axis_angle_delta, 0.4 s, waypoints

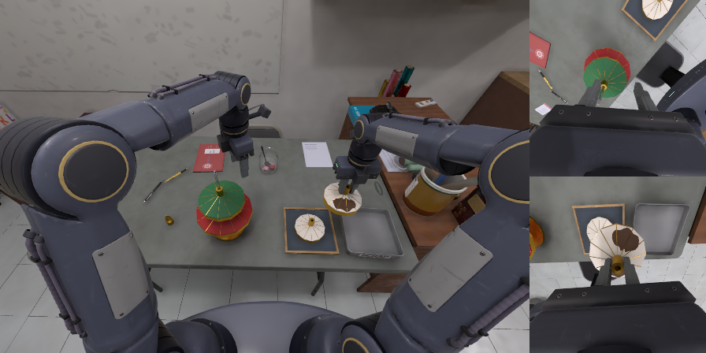R 451 -264 282, -1 0 -100, 0 -100 0, 21. L 488 58 359, 0 0 -100, -89 -45 0, 60. Base. Camera 51 -3 801, 66 -2 -75, -3 -100 0

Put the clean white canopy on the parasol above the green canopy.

right position: -1.2 -12.4 -7.6; rotation: -0.97 -0.22 -0.10 0.2; gripper: 0.0
left position: -1.2 -12.9 -6.0; rotation: -0.05 -0.01 -1.00 8.7
base: 0.0 0.0 0.0
